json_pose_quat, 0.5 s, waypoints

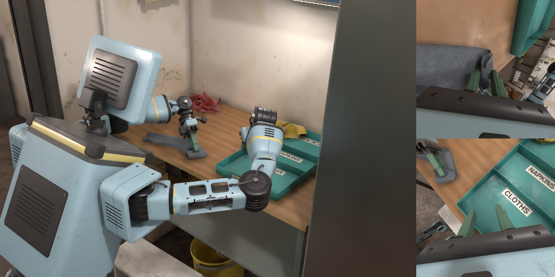R 629 -254 138, 32 47 -83, 82 -57 -1, 43. L 620 15 31, -36 -64 -68, -33 -59 73, 24. Base. Camera -620 -1073 969, 68 56 -47, 63 -77 0
{"right": {"position": [0.629, -0.254, 0.138], "rotation": [0.141, -0.847, -0.442, -0.260], "gripper": 0.043}, "left": {"position": [0.620, 0.015, 0.031], "rotation": [0.388, 0.887, -0.231, -0.100], "gripper": 0.024}, "base": [0.000, 0.000, 0.000]}

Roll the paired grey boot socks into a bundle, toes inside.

{"left": {"position": [0.630, 0.035, 0.054], "rotation": [0.355, 0.909, -0.217, -0.039]}}
